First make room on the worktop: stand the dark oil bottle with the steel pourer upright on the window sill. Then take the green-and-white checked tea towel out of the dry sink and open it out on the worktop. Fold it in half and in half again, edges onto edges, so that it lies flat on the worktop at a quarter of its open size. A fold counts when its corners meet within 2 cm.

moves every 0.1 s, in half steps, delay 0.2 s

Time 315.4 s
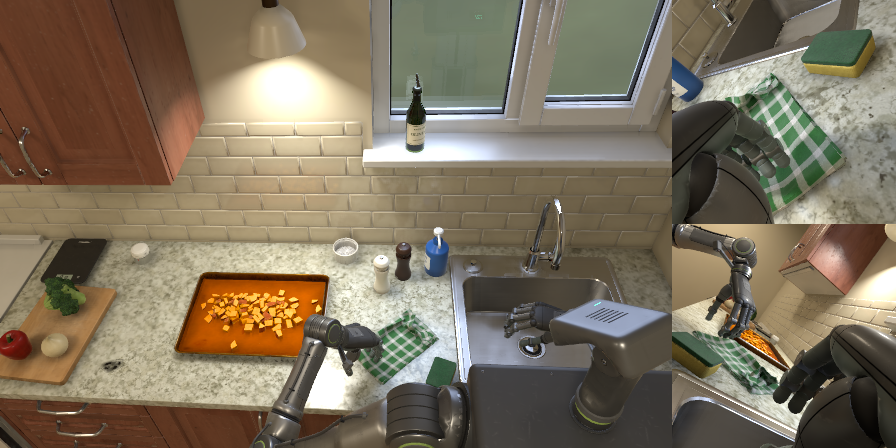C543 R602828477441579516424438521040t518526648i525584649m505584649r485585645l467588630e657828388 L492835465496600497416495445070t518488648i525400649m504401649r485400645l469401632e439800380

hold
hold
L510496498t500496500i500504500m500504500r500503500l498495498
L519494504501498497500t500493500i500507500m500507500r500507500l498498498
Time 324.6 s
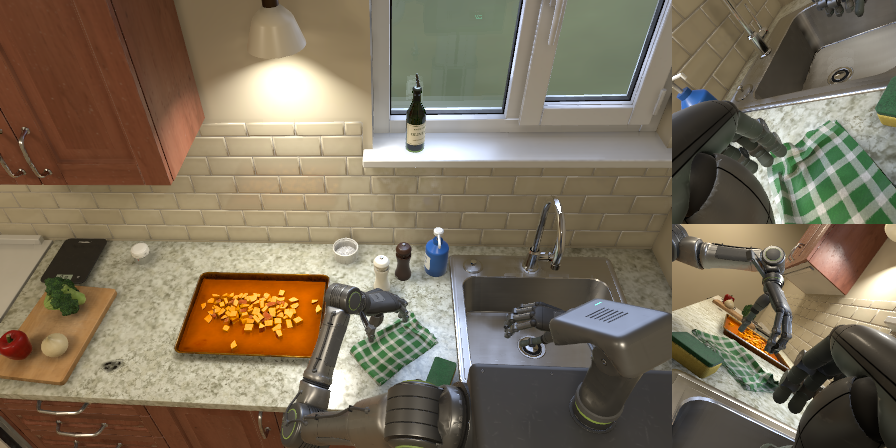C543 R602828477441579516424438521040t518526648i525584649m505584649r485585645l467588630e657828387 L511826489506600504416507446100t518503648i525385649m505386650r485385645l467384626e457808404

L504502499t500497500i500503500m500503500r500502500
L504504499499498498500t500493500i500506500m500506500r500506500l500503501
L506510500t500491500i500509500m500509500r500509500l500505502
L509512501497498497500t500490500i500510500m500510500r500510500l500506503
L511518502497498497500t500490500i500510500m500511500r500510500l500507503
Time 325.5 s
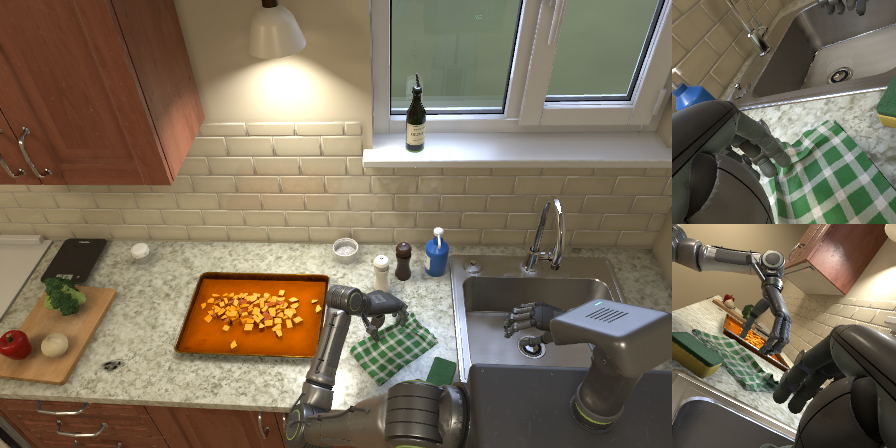C543 R602828477441579516424438521040t518526648i525584649m505584649r485585645l467588630e656828388 L513830489508600501417507444064t518486648i525403650m505404650r485403645l467397631e461811404

L513522506497496497500t500492500i500505500m500506500r500505500l500510500
L512518504t500497500i500503500r500504500l500503500
L511514502499498498500t500501500i500502500m500501500l500503500
L510512503499498498500t500497499i500504499m500502499
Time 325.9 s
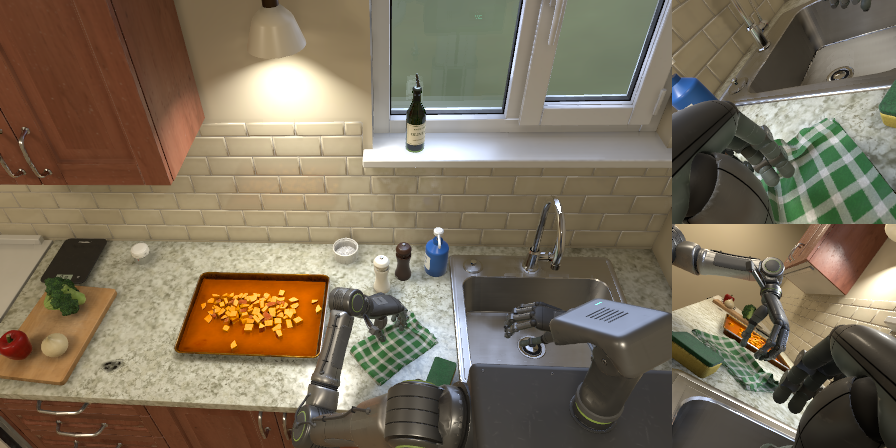C543 R602828477441579516424439521040t518526648i525584649m505584649r485585645l467588630e656828388 L515834490510599498419507442043t518475648i525414650m505414650r485412645l467410630e464813404

L510512503t500498500i500501500m500500499
L510510503i500499500
L510510503500500500500
L508508503
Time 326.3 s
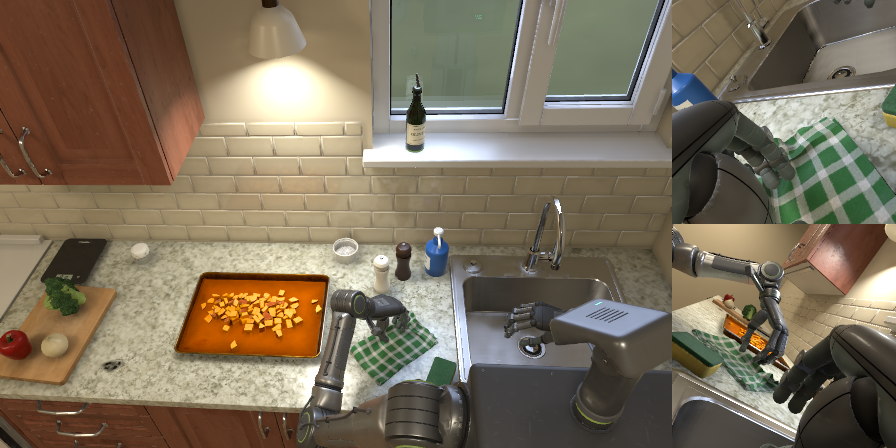C543 R602828477441579516424438521040t518526648i525584649m505584649r485585645l467588630e656828388 L516836491511599498419508441040t518473648i525416649m505416649r485414645l467412630e467814404

L510508505
L510508505
L510508505
L508508503500500500500
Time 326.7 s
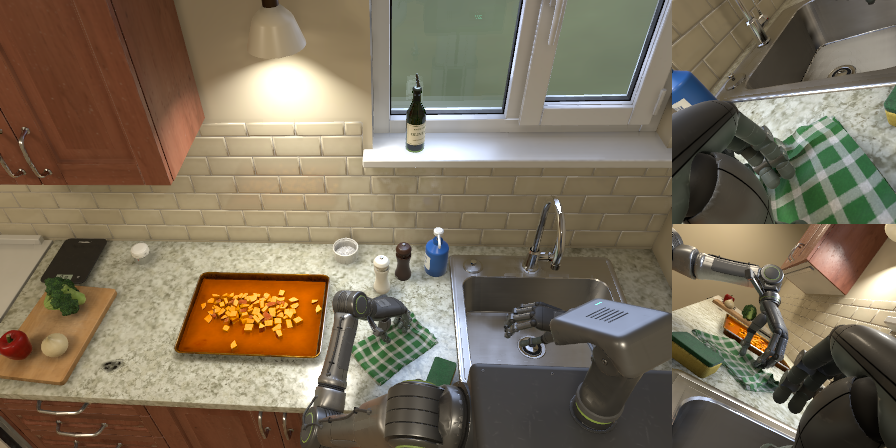C543 R602828477441579516424438521040t518526648i525584649m505584649r485585645l467588630e656828388 L518838492511599498419508441041t518474648i525415649m505415649r485415645l467412630e469815405

L507506502
hold
hold
hold
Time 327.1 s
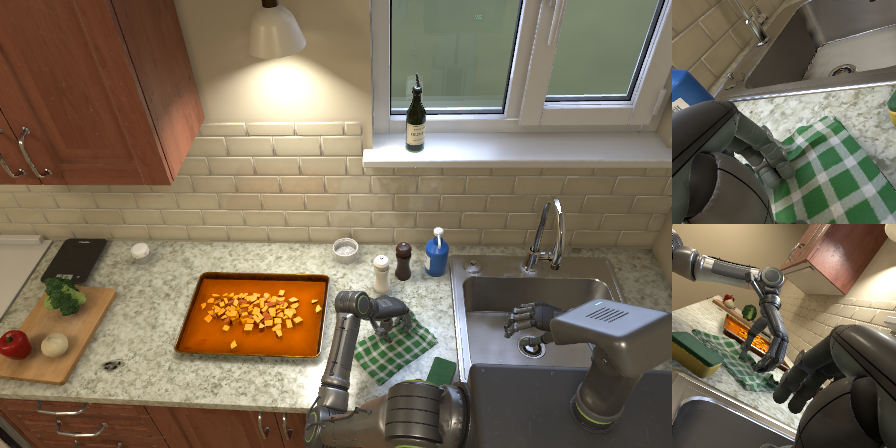C543 R602828477441579516424438521040t518526648i525584649m505584649r485585645l467588630e656828388 L519840493511599497419508441041t518474648i525415649m505415649r485415645l467412630e470816405

hold
L501502497
L501508497
L501512497
L501512497
L501510497
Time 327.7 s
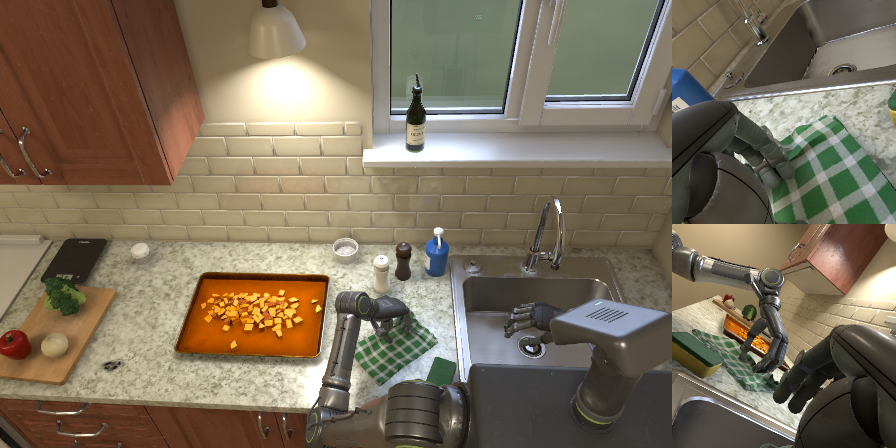C543 R602828477441579516424438521040t518526648i525584649m505584649r485585645l467588630e656828388 L519841493511599498419508441041t518474648i525415649m505415649r485415645l467412630e471816405

L501510497
L501498497
hold
hold
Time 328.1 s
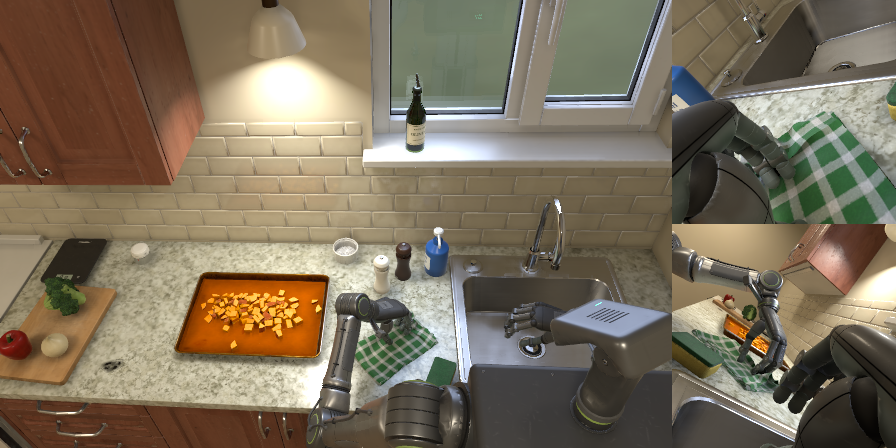C543 R602828476441579516424438521040t518526648i525584649m505584649r485585645l467588630e656828388 L519842493511599498419507441040t518473648i525415649m505415649r485415645l467412630e471816405

hold
hold
L503498497
L504498499t500504500i500496500m500497501r500496500l500497500
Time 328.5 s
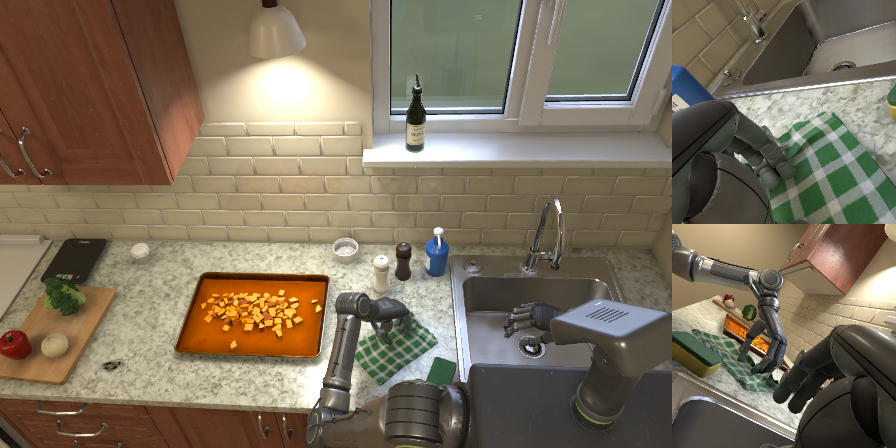C543 R602828477441579516424438521040t518526648i525584649m505584649r485585645l467588630e656828388 L519842493511599497419507441040t518473648i525415649m505415649r485415645l467412630e471816405

L506500500500500500500t500509500i500493500m500493501r500493500l500493500
L507500502t500513499i500490500m500490500r500490500l500490500
L508500503499500503500t500517499i500490500m500489500r500490500l501491500
L508500503t500519499i500489500m500489500r500489500l500490500
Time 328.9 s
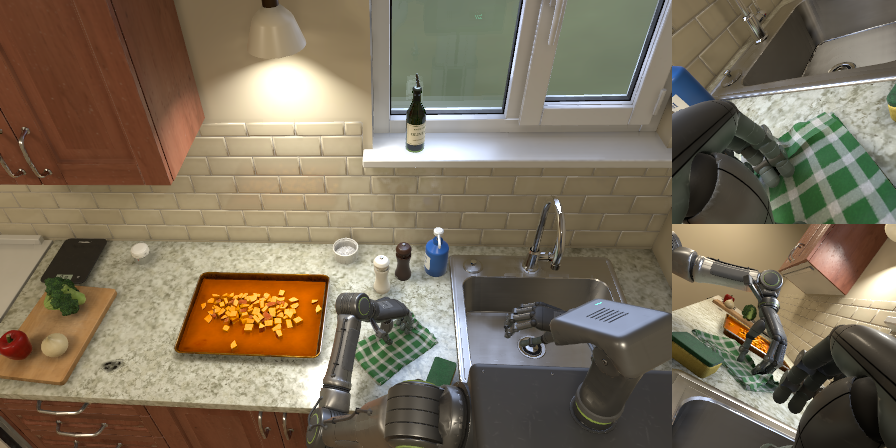C543 R602828477441579516424438521040t518526648i525584649m505584649r485585645l467588630e656828388 L519842493511599497419508441050t518478648i525410649m505410649r485409645l467407630e472816405

L508500503t500520499i500489500m500489500r500489500l500491499
L507500502t500520499i500489500m500490500r500488499l500491498
L507500502498500501500t500519498i500489500m500490500r500489499l500492497
L507500502t500517498i500487500m500490500r500490500l500491497
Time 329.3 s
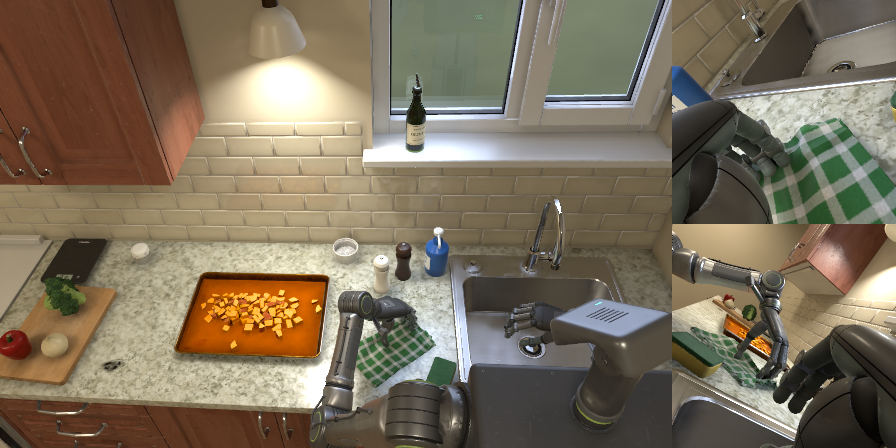C543 R602828477441579516424438521040t518526648i525584649m505584649r485585645l467588630e656828388 L520842494510599497419506441085t518499647i525396649m505396649r485395645l467394629e473817406

L508500503i500490499m500492500
L508500503t500510498i500489499m500494500
L508500503t500509497i500487497m500496499
L510500503t500505499i500490498m500499500r500501500l500499499
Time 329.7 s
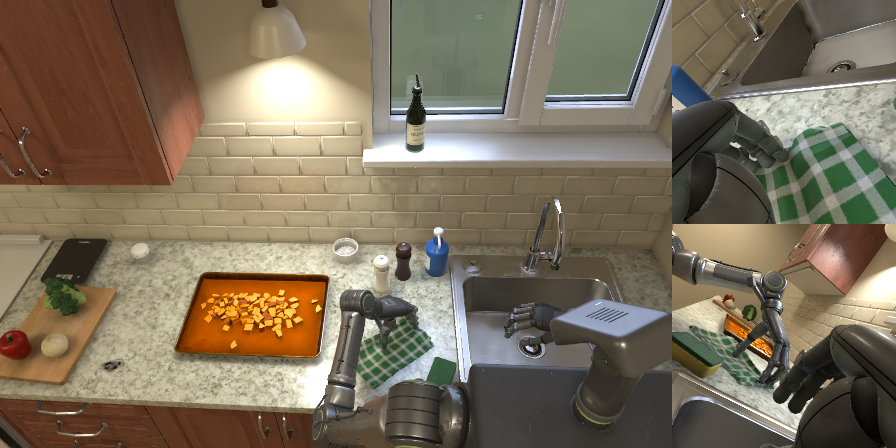C543 R602828477441579516424438521040t518526648i525584649m505584649r485585645l467588630e656828388 L521842495510599496419505441102t518508648i525392651m505385649r485384645l467384626e475817407

L510500503t499496501i500495499m500502500r500504500l500501501
L510500503t499490502i500499500m500505501r500507500l500504502
L508500503t499489501m500504500l500505503
L508500503i500503500
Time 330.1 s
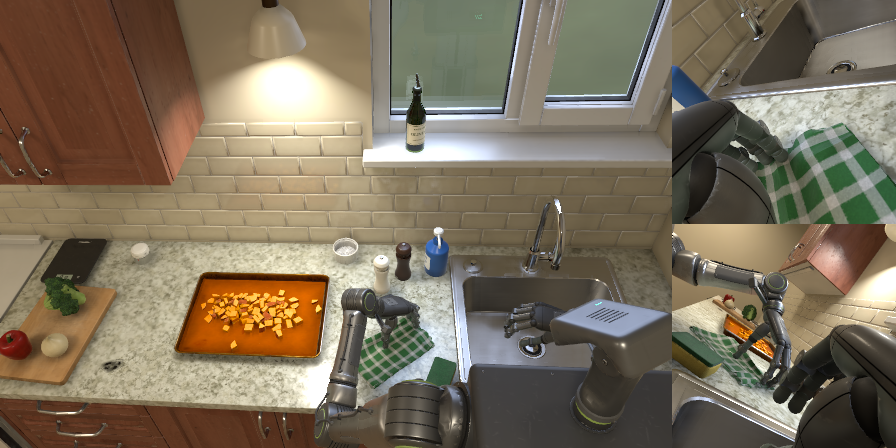C543 R602828477441579516424438521040t518526648i525584649m505584649r485585645l467588630e656828388 L522842495509599495419505441103t518507648i524388650m505384649r485386645l467384626e476817408

L508502503500500500500t500493501
L510502503t500497501m500501500r500501500l500502501
L510500503t500499500r500502500
L510500503502500499500t500499500i501499500
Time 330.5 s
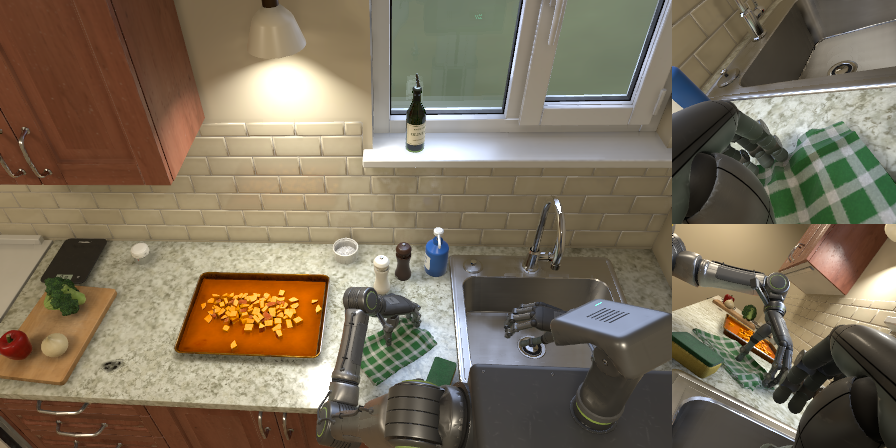C543 R602828477441579516424438521040t518526648i525584649m505584649r485585645l467588630e656828388 L523842496509599495419504441093t518500649i524391650m505387649r485391645l467389628e477817410

L508500503t500500499
Lt500501500i500498500m500499500
L504500500i500498499
Li500499499
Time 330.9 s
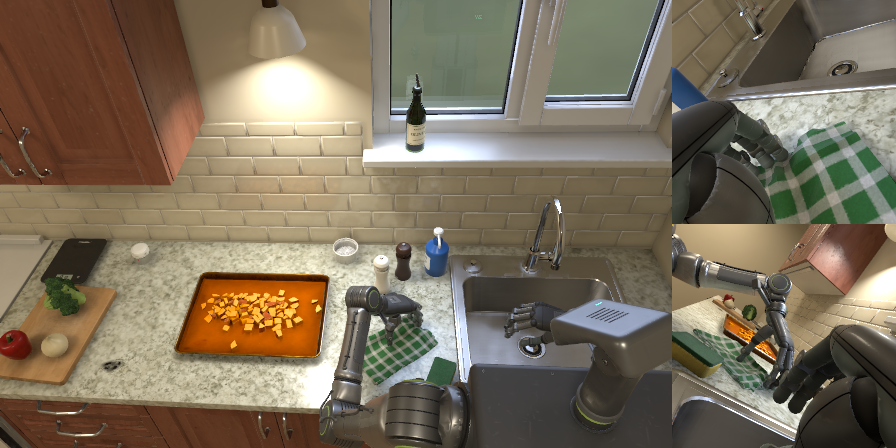C543 R602828477441579516424438521040t518526648i525584649m505584649r485585645l467588630e656828388 L524842497509600495419504441095t518502648i525390650m505388649r485392645l467390629e479817410

Lt500499500
Lt500499500
hold
L501496497500500500500
L501484497t500499500
L503472497502502499500
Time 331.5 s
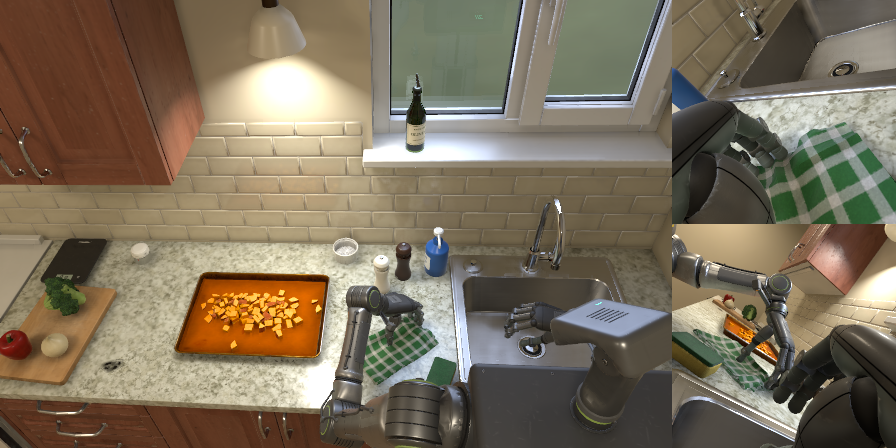C543 R602828477441579516424438521040t518526648i525584649m505584649r485585645l467588630e656828388 L525842497509600495419504441098t518504648i525389649m505387649r485392645l467390629e479817410

L507464495505508502500
L514462492507516508500t500501500i500495500m500497500r500491500l500493497
L522468490509526514500
L527476486511532517500
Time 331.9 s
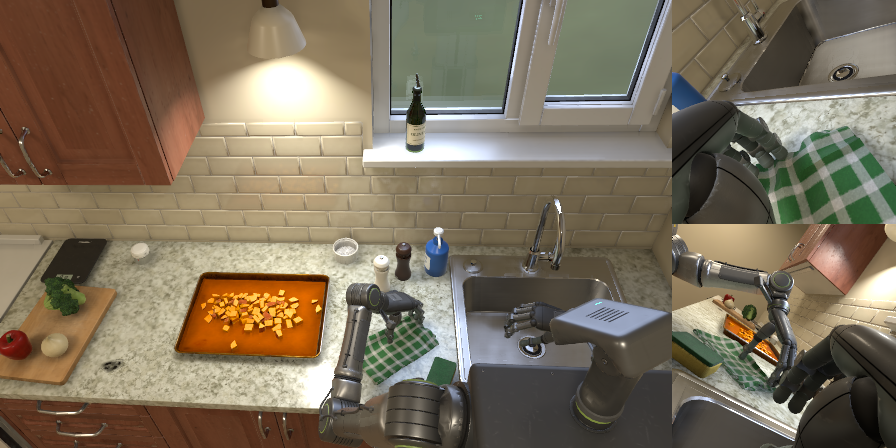C543 R602828477441579516424438521040t518526648i525584649m505584649r485585645l467588630e656828388 L525838497508600496418504443097t518503648i525389649m505387649r485392645l467390629e478816412

L528484485512536519500
L528490485512538519500
L528494485512538519500
L526496484511536517500
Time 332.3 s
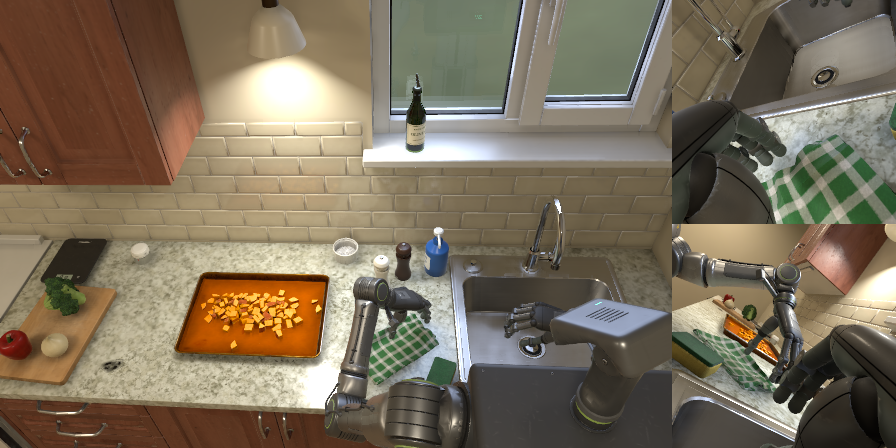C543 R602828477441579516424438521040t518526648i525584649m505584649r485585645l467588630e656828387 L529835495498600502409499459102t518504648i525384649m505384649r485384645l467384626e484817415

L522498485510530515500
L517502489507524512500
L514510491505516507500
L507516495501510504500
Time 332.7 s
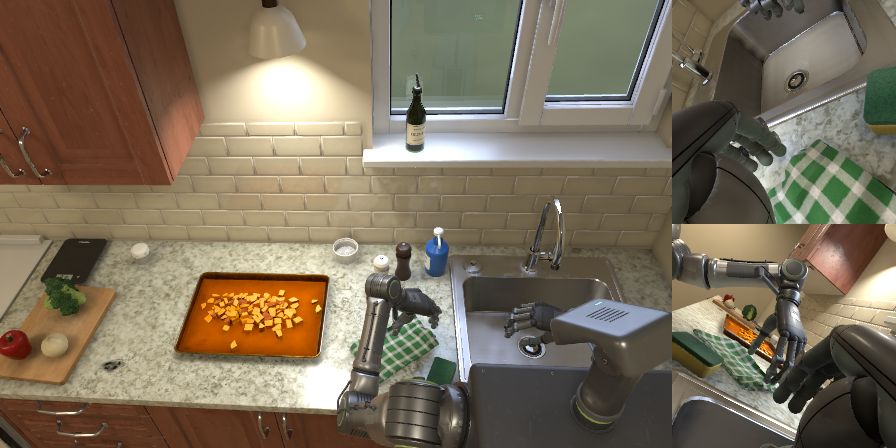C543 R602828477441579516424438521040t518526648i525584649m505584649r485585645l467588630e656828387 L532835494490599510403492477102t518504648i525384649m505384649r485384645l467384626e491818416

L503514497501504502500
hold
hold
hold
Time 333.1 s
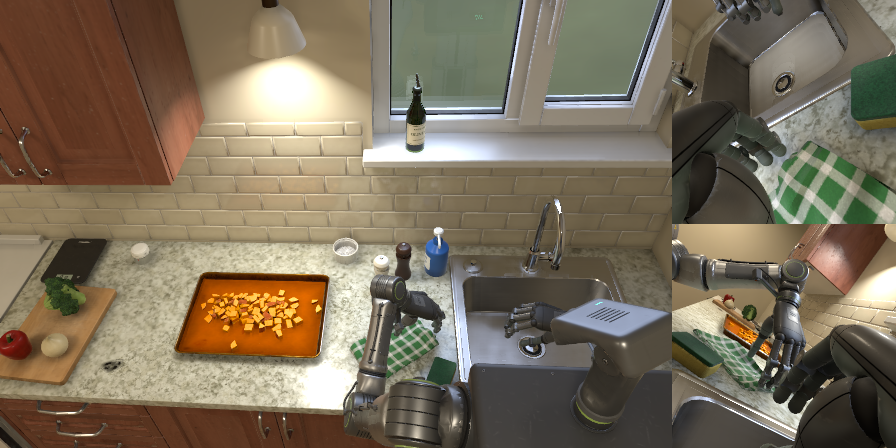C543 R602828477441579516424438521040t518526648i525584649m505584649r485585645l467588630e656828387 L533837493488599512402490483102t518504648i525384649m505384649r485384645l467384626e493819416

L501498497
L500502496
L502506495
L502510495
L502510495
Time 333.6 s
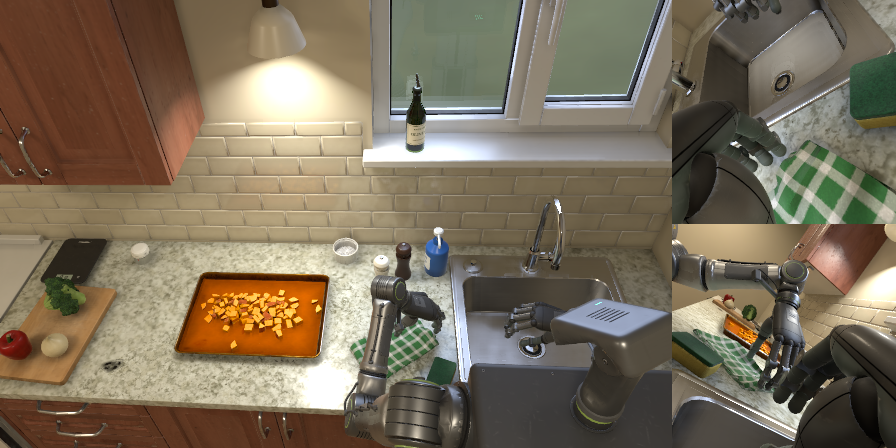C543 R602828477441579516424438521040t518526648i525584649m505584649r485585645l467588630e656828387 L533838493488599512402490483102t518504648i525384649m505384649r485384645l467384626e494820415

L502512495
L501512497
L501512497
L501512497
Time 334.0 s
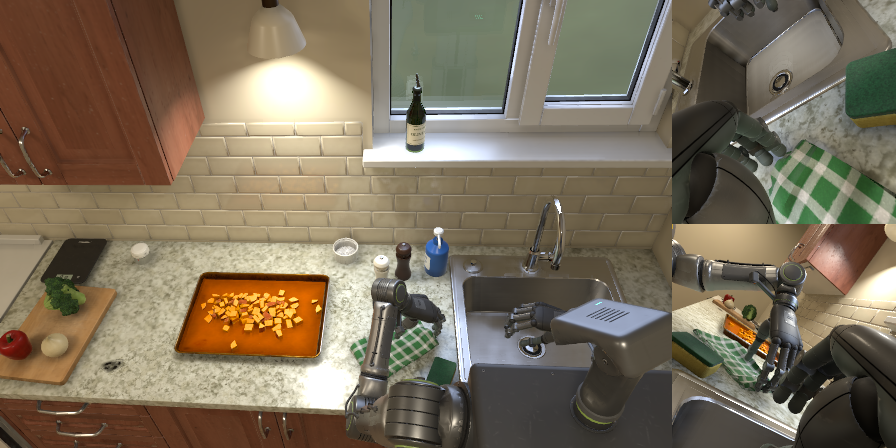C543 R602828477441579516424438521040t518526648i525584649m505584649r485585645l467588630e656828387 L534840493488599512402490483102t518504648i525384649m505384649r485384645l467384626e494820414

L501512497
L501510497
L501498497
hold
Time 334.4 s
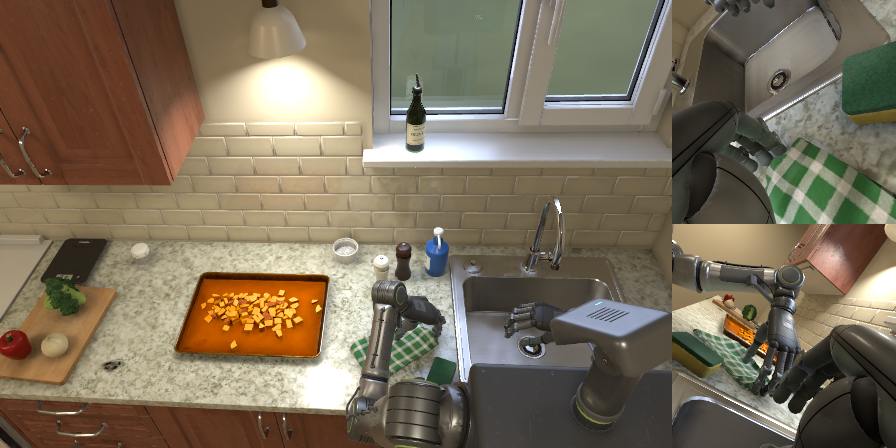C543 R602828477441579516424438521040t518526648i525584649m505584649r485585645l467588630e656828388 L534841493488599512402490483102t518504648i525385649m505384649r485384645l467384626e495821413

hold
hold
hold
hold
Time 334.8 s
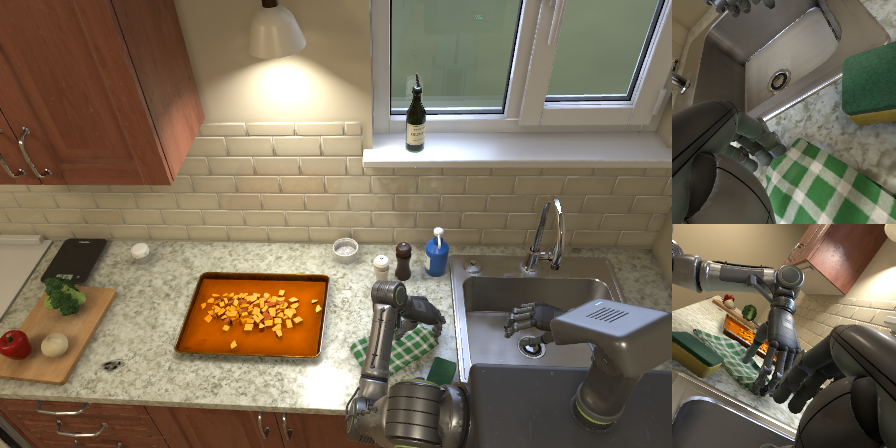C543 R602828477441579516424438521040t518526648i525584649m505584649r485585645l467588630e656828388 L534841493488599512402490483102t518504648i525384649m505384649r485384645l467384626e495821413

hold
L500498496
L503500492
L504500488
L506502487
L505502485
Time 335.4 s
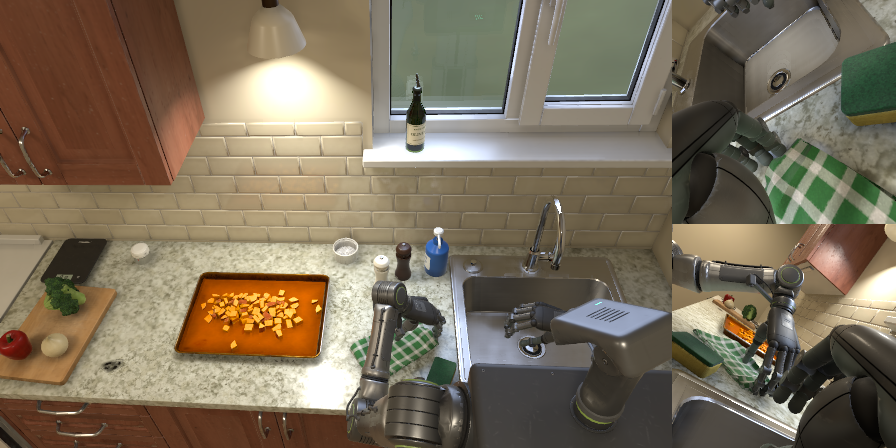C543 R602828477441579516424438521040t518526648i525584649m505584649r485585645l467588630e656828388 L534841492488599512402490483102t518504648i525384649m505384649r485384645l467384626e495821413

L508502486
L507502485
L508502486
L507502485
